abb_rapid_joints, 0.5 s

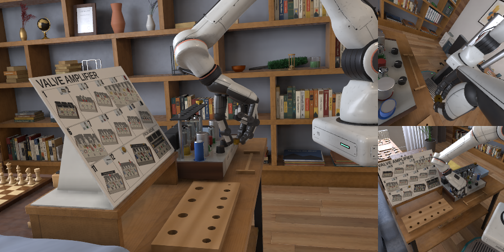R joints -4 25 106 -38 102 140, 457 -12 922, 0 1 -100, -97 -25 -1, 16, tips 21 47 177, 34 85 178, 9 83 178, -15 61 79, -31 60 72. Torso joints 533. Base. Camera 700 1028 1178, -10 -98 -20, -99 12 -6
MoveAbsJ [-4.3,25.3,106.1,-37.5,102.5,140.1], vmax, fine, tool0;
g_MoveTo 15.6;
Set_thumb [21.3,47.0,176.7];
Set_index [34.4,84.7,178.2];
Set_middle [9.3,83.1,177.9];
Set_ring [-14.6,60.8,79.1];
Set_little [-31.2,60.0,71.7];
Set_torso [532.6];
Set_base [0.0,0.0,0.0];

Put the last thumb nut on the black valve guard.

MoveAbsJ [-8.8,20.0,108.6,-48.2,103.2,126.8], vmax, fine, tool0;
g_MoveTo 0.6;
Set_thumb [23.3,76.3,166.2];
Set_index [30.7,68.1,172.2];
Set_middle [8.4,69.5,171.7];
Set_ring [-14.7,61.0,78.9];
Set_little [-30.2,59.3,72.2];
